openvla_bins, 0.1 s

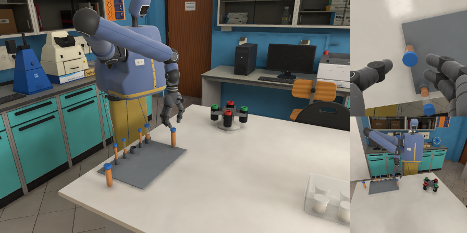R -10 29 1512, 2 93 37, -71 28 -65, 56, tips 0 -40 176, 15 39 178, -15 39 178. Base. Camera 1666, -2 -93 -38

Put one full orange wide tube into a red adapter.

128 134 131 128 128 128 94 128 128 128 128 128 128 128 128 128 128 128 128
